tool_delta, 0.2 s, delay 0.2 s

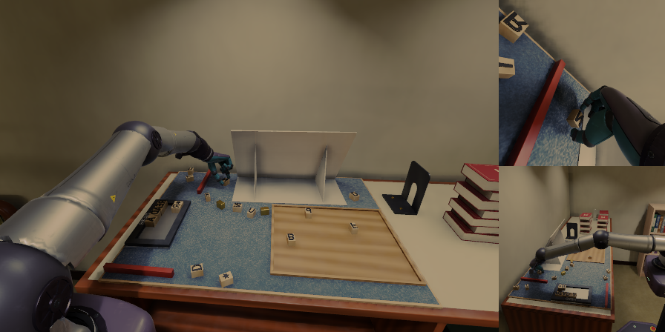R -105 510 915, 38 91 -16, 38 0 92, 27, tips 15 18 124, 15 76 126, 6 43 74, -10 40 66, -21 39 59. Base. Camera 544, 0 44 90, 100 1 0

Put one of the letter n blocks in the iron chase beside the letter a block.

R501500502500501499501t500499500i500500500m500500500r500500499l500500500 B500500500
